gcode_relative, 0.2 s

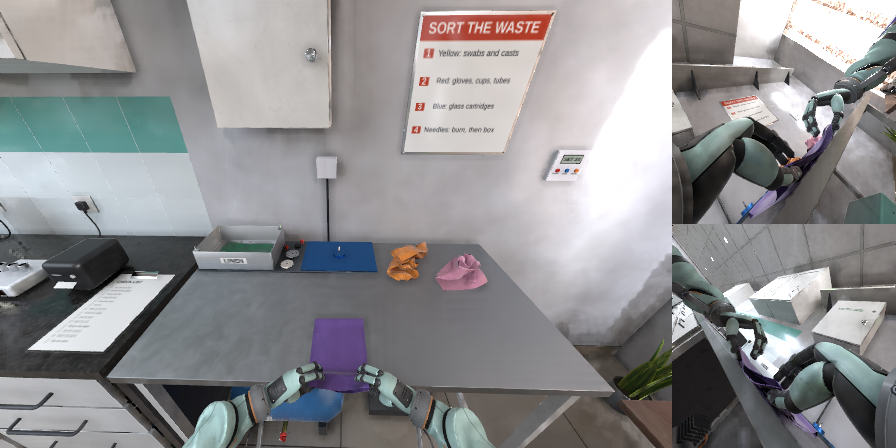R 379 -51 22, 43 68 -59, 32 49 81, 11, tips 13 27 104, 18 51 105, 3 51 105. L 380 53 24, 44 -69 -58, -31 49 -82, 12, tips 13 -26 104, 18 -51 105, 4 -51 105. Base. Head 1 27. Camera 107 2 599, 87 2 -50, 2 -100 0

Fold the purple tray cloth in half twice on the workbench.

T1 G91 G1 X-0.9 Y-0.1 Z-0.8 A0.0 B0.0 C0.0 S4.1
T1 M100 (thumb) 0.1 1.1 0.0
T1 M100 (index) 0.0 -2.1 0.0
T1 M100 (middle) 0.0 -2.6 0.0
T2 G91 G1 X-0.2 Y1.0 Z-1.2 A0.0 B0.0 C0.0 S4.9
T2 M100 (thumb) 0.1 -1.4 0.0
T2 M100 (index) 0.0 2.4 0.0
T2 M100 (middle) 0.0 2.5 0.1
